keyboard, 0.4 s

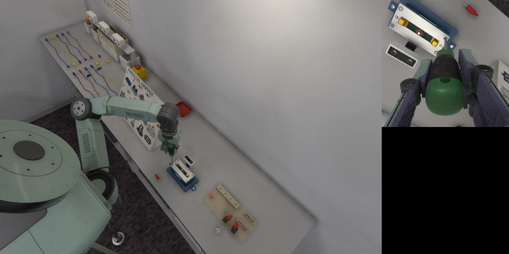R -63 866 510, 0 100 0, -97 0 26, 30. Base. Camera 1094, 2 81 59, 100 -3 0

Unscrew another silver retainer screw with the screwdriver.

> q46 x30
